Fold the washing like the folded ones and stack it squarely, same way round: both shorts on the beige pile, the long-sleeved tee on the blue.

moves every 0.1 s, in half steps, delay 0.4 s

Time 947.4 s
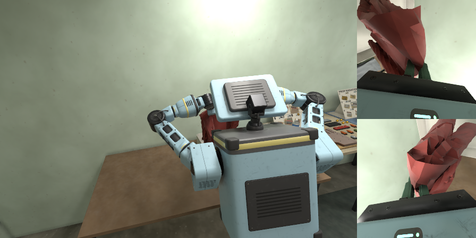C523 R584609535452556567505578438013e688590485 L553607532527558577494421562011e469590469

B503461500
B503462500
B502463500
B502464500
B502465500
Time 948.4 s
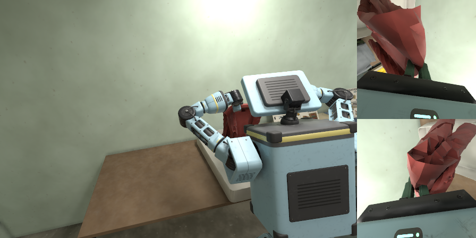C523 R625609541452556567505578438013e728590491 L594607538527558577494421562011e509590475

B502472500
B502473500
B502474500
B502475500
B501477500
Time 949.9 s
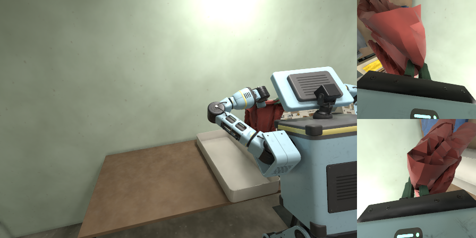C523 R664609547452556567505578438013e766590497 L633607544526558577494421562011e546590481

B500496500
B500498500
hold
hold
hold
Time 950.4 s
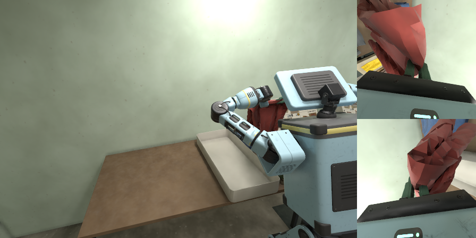C523 R668609547452557567505578438013e769590498 L637607545526558577494421562011e550590481

hold
R500500500 L500500500
R500500500 L500500500
hold
hold
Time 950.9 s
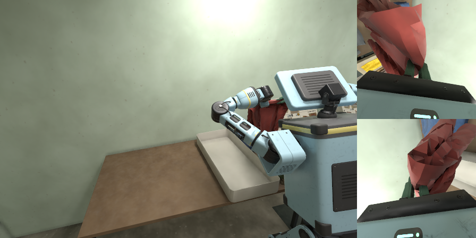C523 R668609547452557567505578438013e769590498 L637607544527558577494421562011e550590481

hold
hold
hold
hold
hold
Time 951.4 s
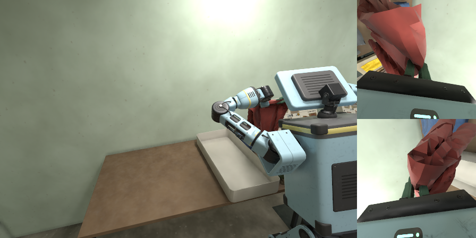C523 R668609548452557567505578438013e769590498 L637607545526558577494421562011e551590481

hold
hold
hold
hold
hold
hold
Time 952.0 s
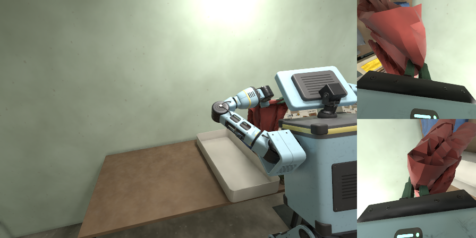C523 R668609547452557567505578438013e769590498 L637607545526558577494421562011e551590481

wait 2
R508502525500498500500 L505502524502498499500
R515506552503496501500 L513506549
R521510567503494501500 L519510563502496499500
R521508567503494501500 L519510563503496501500
R521506567503494501500 L516508561504496500500
R520506565503494501500e500512504 L515508559504496499500
R518508566502494499500 L515508559504496499500
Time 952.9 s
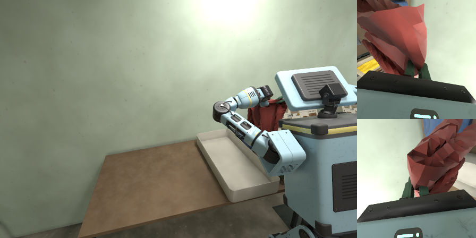C523 R670610556450556566507579439013e770593499 L640609553526558577493421561011e555592485

R518508566504496499500 L515506559503496501500e537502522
R518508566504496500500 L516506561503496501500
R520508565503494501500 L516504561504496499500
R522508565503494501500 L516506561504494499500
R520508565503496501500 L514506561
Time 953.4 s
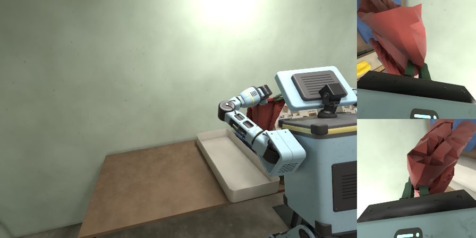C523 R674612574446555564509579440013e770598501 L645611569523556579491420559011e564594492

R520506565504496500500 L516508561503496501500e546504518
R518506566504496500500 L515510559504496500500
R509512561504498500500 L505514556
R501522556504500500500 L491524553504498500500
R493520552504500500500 L485524554
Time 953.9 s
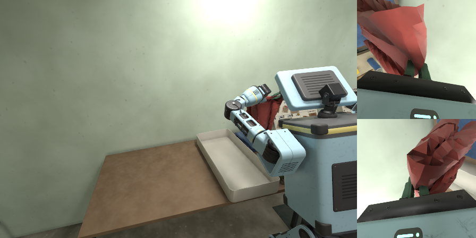C523 R679614591442553562511580442013e766603505 L649613585520555581489419558011e576596498

R491520553504500500500 L484524552504500500500
R493520552 L485524554504500500500
R493522552506502500500 L485522554504498500500
R494524554506502500500 L487520553505498502500
R493526552506500500500 L487522548505498502500
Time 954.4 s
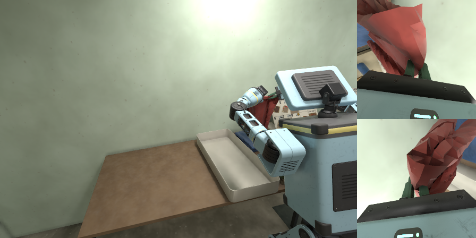C523 R679619606441551562512582444013e756608510 L649618599520553583489418556011e584601501

R494530543507500501500 L487528542507498501500
R494532535507502501500 L487532533507500501500
R497534531507502501500 L490534528507500501500
R499532529509502501500 L491530525509498501500
R501522519 L493520516
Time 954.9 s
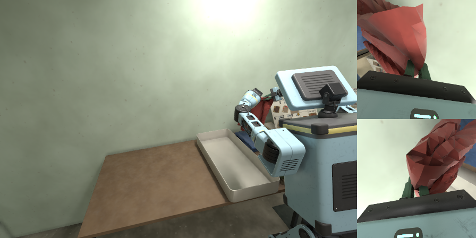C523 R676626619440548564512584447013e742614515 L646625613519550585489416552011e592607504

L496506506
hold
hold
hold
R503500503
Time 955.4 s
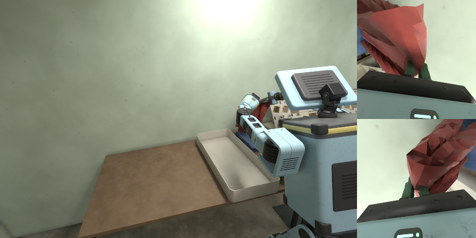C523 R675633624440545566510586451013e736618516 L645631618518546587489413549011e595612505

hold
hold
hold
hold
hold
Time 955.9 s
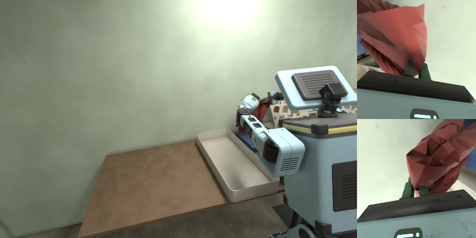C523 R675633624440545566510586451013e736618516 L645631618518546587489413549011e595612505

hold
hold
hold
hold
hold
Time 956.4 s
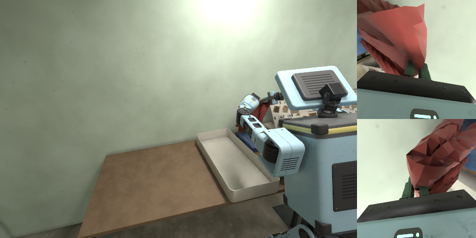C523 R675633624440545566510586451013e736618516 L645631617518546587489413549011e595612505

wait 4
B502500500
B510501502
B523503505
B532504507
B529503506
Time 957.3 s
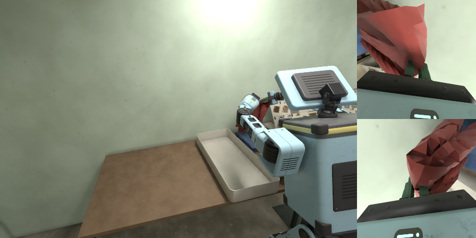C523 R675633624440545566510586451013e736618516 L645631617518546587489413549011e595612505

B516502503
hold
L501484482503500501500
hold
hold
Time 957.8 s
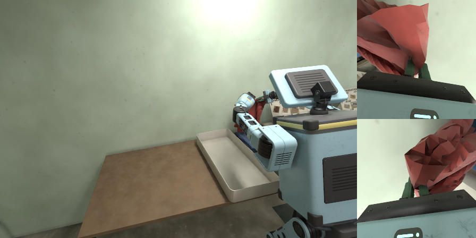C523 R668634638439546565512586450013e731618530 L638633631517547587488414549011e590612516

hold
hold
hold
hold
L496500501
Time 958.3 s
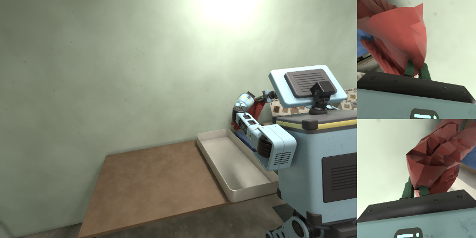C523 R669633636439545565511586451013e731618529 L639631629517547587489413549011e591612516

R501502502500500500500 L501502502
R500500500 L500500500
hold
R503496503504500500500 L498496501503500501500
R505498513509500501500 L501498513509500501500
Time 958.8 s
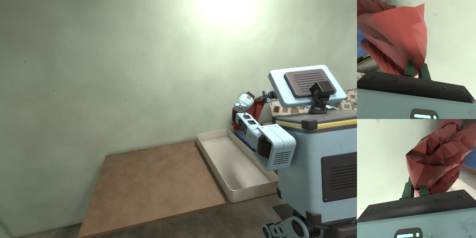C523 R669633636439545565511586451013e731618529 L639631629517547587489413549011e591612516

R508500520516502502500 L504502520516500502500
R510498524519502503500 L505502524519500503500
R510496524519502503500 L507500523519502505500
R509496522519504503500 L507500523519502505500
R508504520517504504500 L505506522517500504500
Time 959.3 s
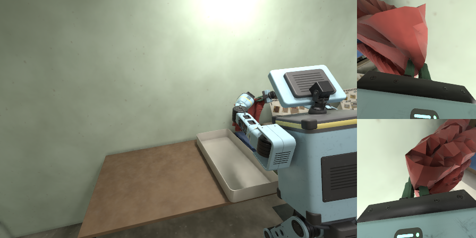C523 R669632637439542567511588454013e730620529 L639631631517543589489411545011e592613516

R506518510512502502500 L503516512512500502500
R504530500 L501528504
R503534497 L499534498
R503528497 L499530496
R502516499
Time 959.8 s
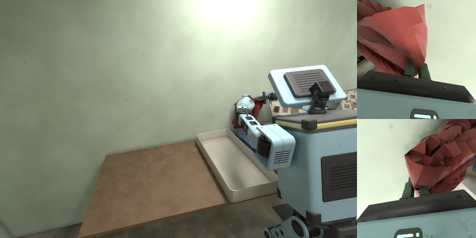C523 R671633643439530573507594467013e728625529 L641632636517530594493405532011e597618516

L498504501
hold
hold
hold
hold
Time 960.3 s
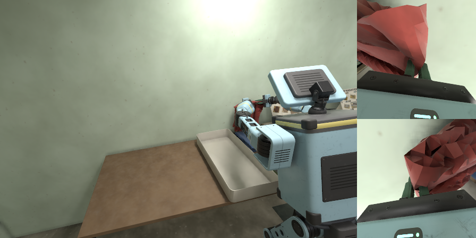C523 R671640643439529574507595468013e729628529 L641639636517529594493405531011e597621516

hold
hold
hold
hold
hold
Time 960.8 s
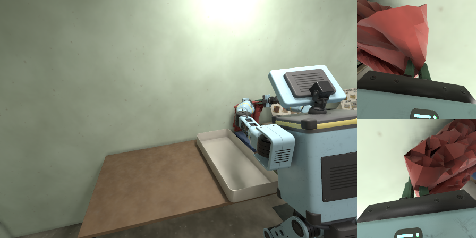C523 R671640643439529574507595468013e729629529 L642639636517529594493405531011e597621516

hold
hold
hold
hold
hold
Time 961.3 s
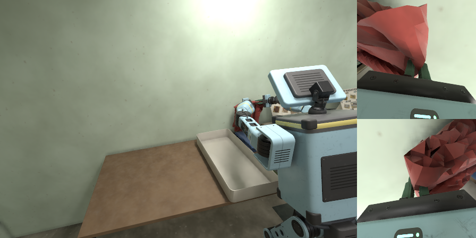C523 R671640643439529574507595468013e729629529 L642639636517529594493405531011e597621516

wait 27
R500480496500500500500 L500480494498498501500
R501462491497500499500 L499462487497498499500
R502452488497500499500 L500452485497500499500
R502458488497500497500 L499460487496500501500
R503472492498498494500 L501472493495504504500
R503486497500494489500 L501488497497508508500
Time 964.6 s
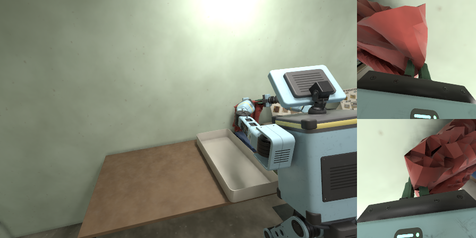C523 R671636642439530573507594468013e731626529 L642635635517530594493405532011e595619516

R501496497501492487500 L499498498496508512500
R500496496501490487500 L499498498496508512500
R503496497499490487500 L499496498496508512500
R503496497499490487500 L499498498496510512500
R501496497501492487500 L499498498494510513500
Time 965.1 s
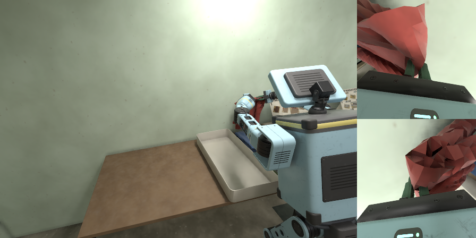C523 R671630640438535570515593466012e731622529 L642630633519535592499407536011e594614516

R501498497501492487500 L499498498494510513500
R501498497501492487500 L499496498496508512500
R502496499501492487500 L499496498496508512500
R502498499501494491500 L499498498
hold
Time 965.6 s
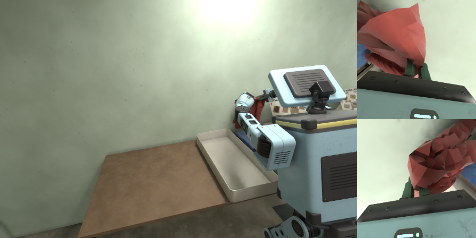C523 R672630639437543564528590468012e726618529 L642629633523542588513409540011e595612516

hold
hold
hold
hold
hold
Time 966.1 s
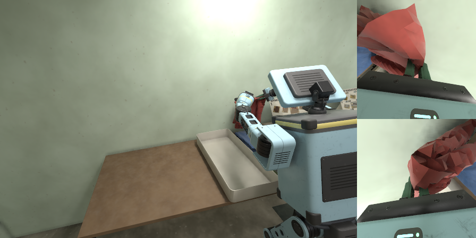C523 R672630639436546562535589469012e719614529 L642629632525544586519411541011e597612516

hold
hold
hold
hold
hold
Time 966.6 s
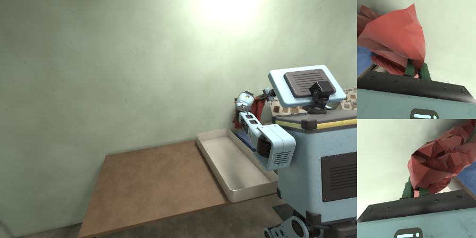C523 R672630639436546562535589469012e719614529 L642629632525544586519411541011e597612516

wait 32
R501512504504502499500 L496510501503500503500e497498499
R500524506508504499500 L495520504506500504500
R500528506511504500500 L494528507508498503500
R502530506508504499500 L496532506
R504530499504504499500 L499530498
R504532490e545522499 L500532489
R507536484497502499500 L498536486498498501500
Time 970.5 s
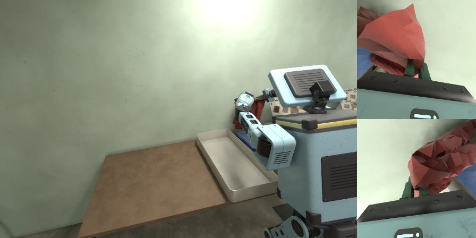C523 R671633640438544564535589472012e724618529 L642632633524542587520410538011e596613516

R507536484 L502536484
R507532480497502499500 L502532478498498501500
R508532471 L503532471498500501500
R508530467 L504530466498500501500
R509530468 L504532468498500501500
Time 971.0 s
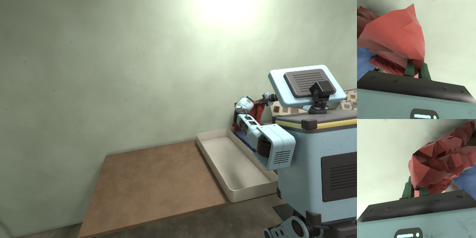C523 R672641638439544566534590472012e732624529 L642641631523542588519410538011e592617516

R509532468497500499500 L505532470498498501500e477504496
R509534468 L505532470498498501500
R508532467 L506530467497500499500
R509532464498500501500 L507532465
R508532462 L507532463
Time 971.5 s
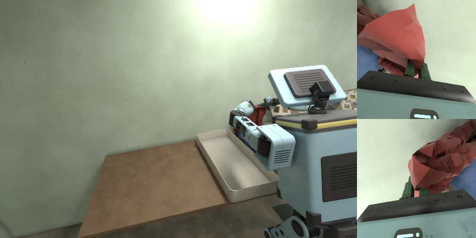C523 R673649631440545566535589471012e745628526 L644649624523543587519410540011e585619515

R510534461498500501500e539504484 L507532463499498498500
R511534463499502503500 L507532465
R509532464 L507530465499500498500
R509534464496500501500 L506532465
R509528468 L506528467499500498500
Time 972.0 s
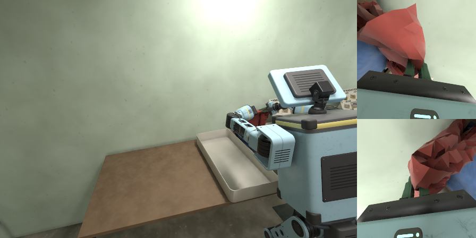C523 R675658622440546565534589469012e755631523 L646657615523544587518411541011e579624514

R504518479 L504518479
R503508490
hold
hold
hold
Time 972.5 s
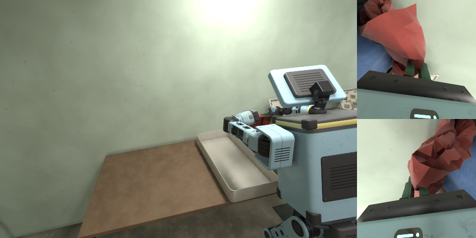C523 R677665613439546565533589467012e761633519 L648665606524545586516411542011e575629512

hold
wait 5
R504512488499500503500 L500510489500498500500
R507524475 L502522478499498498500
R507530469497502503500 L505530470499500496500
R508526471 L506526472
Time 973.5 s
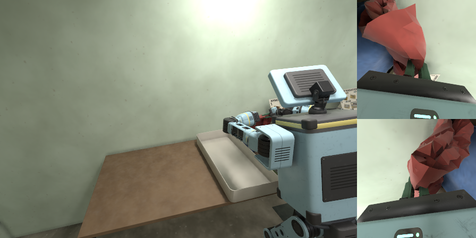C523 R677666613439546565533589467012e761634519 L648665606524545586516411542011e575629512

R508528471497500503500 L504526473501500497500
R508530471497500503500 L504526473500500496500
R508530471497500503500 L504526473499498496500
R508528471 L504526473499498496500
R507528469499500503500 L503528471499500496500
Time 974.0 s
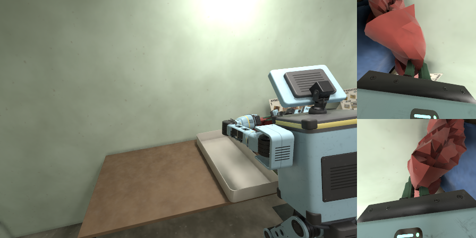C523 R678671607439545564530589466012e766638516 L649671600525545586513410542011e572635511

R506530467497502503500 L503528471499500496500
R507530469495502504500 L504528473499498496500e493516494
R507532469495502504500 L507530474499498496500
R508532471497502503500 L507532474499500496500
R508532471497502503500 L506532472498500494500
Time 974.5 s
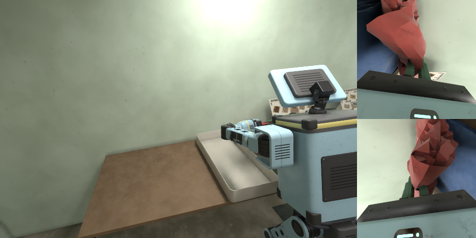C523 R680679600437545563527589464012e770644511 L650678592526544586509410543011e570641508

R508530471495502504500 L504528473498498494500
R508530471495502504500 L504528473499498496500
R507530469495502504500 L504528473499498496500
R507532469494502502500 L503532471498498494500
R506532472494502502500 L504530473495498493500
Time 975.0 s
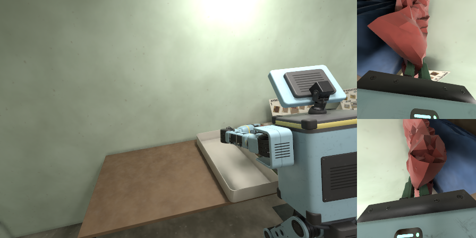C523 R682687592437545563524589461012e774651506 L652687585528544585505411545011e569647506

R506530472493504505500 L503528475495498493500
R506530472491504506500 L503528475495496493500
R507528474493504503500 L505528474496496495500
R504518483496502501500 L504516483497498497500
hold
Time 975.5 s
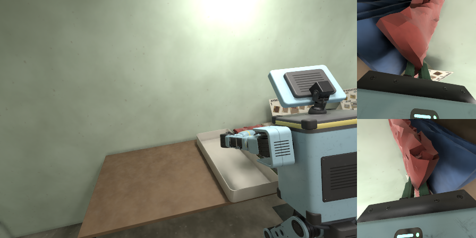C523 R683695585436546562520588456012e776656500 L653694578528545584500412547011e568654503

hold
hold
R501500497
hold
R502504495499502498500 L499504496499498503500
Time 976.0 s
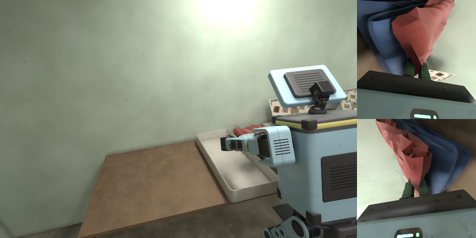C523 R684699581436546562518587453012e777659498 L654699574528547584496413549011e568657501

R503512492498504494500 L500510494496496506500e509494507
R504516488497504493500 L500514489495494509500
R504516488499506492500 L500514489496492510500
R503512490500504494500 L502514488497494508500
hold
R501500497499502498500
hold
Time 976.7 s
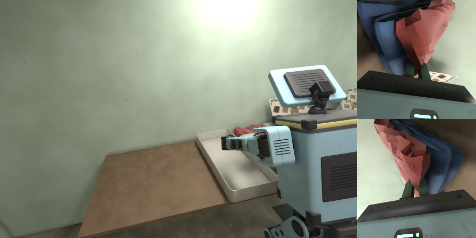C523 R684702579440550563520585452012e776661496 L654701573523550584499414551011e571657502

hold
hold
hold
hold
R502500499500500500507 L498500501498498501509
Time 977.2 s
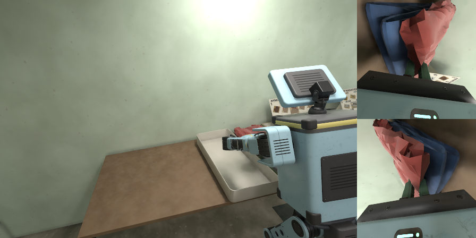C523 R684703579442550564521585452012e776662496 L654702572521550584500414552011e572657502

hold
R504500499498502501515 L500500500498500501514
R501500497498502501505 L499500498500500500506
R499500496 L501498497
L502498499500500500508
R499498498500500500508
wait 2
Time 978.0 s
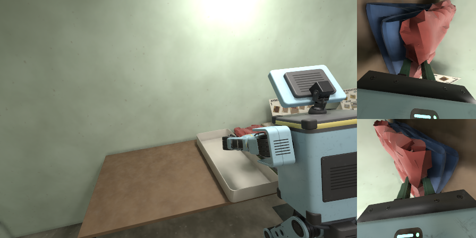C523 R685703579442550564520585451019e776662496 L654702572520551584499415552019e572657502

hold
R499500498500500500509 L499500498500500500509
hold
hold
L500500500
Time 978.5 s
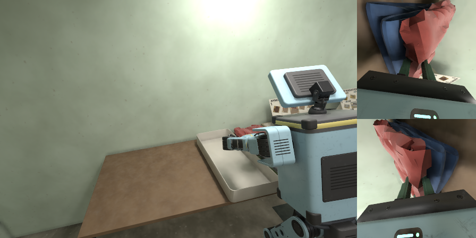C523 R684702578442550564520585451027e776662496 L654702572521551584499415552027e572657503

R501498497 L501498497
R504494488497500499500 L504494488498500501500
R504490479497500499503 L504490479497500499503
R505488474497500499500 L505490474497500499500
R505490474 L505492474497500499504
R506488478497500499500 L506490476
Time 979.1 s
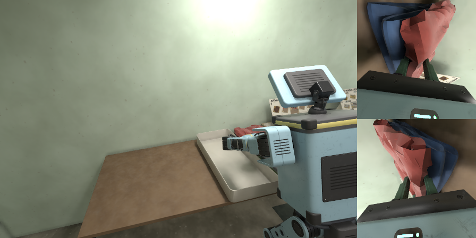C523 R685702577442551563521585451036e777662495 L655701571520551583499415553036e572657503

R506490476 L506488478497500499500
R506488476496500500500 L506488478496500500500
R504488477496500500504 L506486476496498500500e500490506
R502486478496500500500 L506486476496498500500
R504488479496500500497 L506486478496500500500
